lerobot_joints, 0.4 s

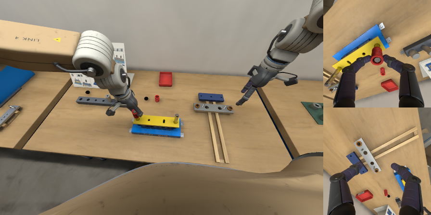R joints 136 58 -131 117 -79 20 8, 330 -399 235, 0 0 -100, -71 70 0, 68, tips 0 -43 146, 0 42 147. L joints 105 7 -108 103 -67 4 51, 370 72 159, 10 -8 -99, 70 72 1, 25, tips 0 21 145, 0 -20 146. Torso joints 540. Base. Head -9 56. Camera 89 -13 597, 55 -8 -83, -15 -99 0
{"right_j1.pos": 136.0, "right_j2.pos": 57.8, "right_j3.pos": -130.6, "right_j4.pos": 117.1, "right_j5.pos": -79.3, "right_j6.pos": 19.5, "right_j7.pos": 7.7, "right_grip.pos": 54, "right_thumb_x.pos": 0.0, "right_thumb_y.pos": -42.6, "right_thumb_z.pos": 145.7, "right_index_x.pos": 0.0, "right_index_y.pos": 42.2, "right_index_z.pos": 146.5, "left_j1.pos": 105.3, "left_j2.pos": 7.2, "left_j3.pos": -107.5, "left_j4.pos": 102.7, "left_j5.pos": -67.3, "left_j6.pos": 4.5, "left_j7.pos": 51.5, "left_grip.pos": 19, "left_thumb_x.pos": 0.0, "left_thumb_y.pos": 20.7, "left_thumb_z.pos": 145.3, "left_index_x.pos": 0.0, "left_index_y.pos": -20.4, "left_index_z.pos": 146.3, "t1.pos": 540.2, "forward.pos": 0.0, "left.pos": 0.0, "turn_left.pos": 0.0, "pan.pos": -8.7, "tilt.pos": 56.3}

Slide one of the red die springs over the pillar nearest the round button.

{"right_j1.pos": 136.1, "right_j2.pos": 57.8, "right_j3.pos": -130.5, "right_j4.pos": 117.3, "right_j5.pos": -79.3, "right_j6.pos": 19.6, "right_j7.pos": 7.8, "right_grip.pos": 54, "right_thumb_x.pos": 0.0, "right_thumb_y.pos": -43.4, "right_thumb_z.pos": 145.7, "right_index_x.pos": 0.0, "right_index_y.pos": 42.1, "right_index_z.pos": 146.6, "left_j1.pos": 100.7, "left_j2.pos": 6.6, "left_j3.pos": -110.1, "left_j4.pos": 101.0, "left_j5.pos": -65.1, "left_j6.pos": -0.1, "left_j7.pos": 49.9, "left_grip.pos": 8, "left_thumb_x.pos": 0.0, "left_thumb_y.pos": 8.3, "left_thumb_z.pos": 141.3, "left_index_x.pos": 0.0, "left_index_y.pos": -1.7, "left_index_z.pos": 139.3, "t1.pos": 540.3, "forward.pos": -0.1, "left.pos": -0.2, "turn_left.pos": 0.0, "pan.pos": -8.8, "tilt.pos": 56.3}
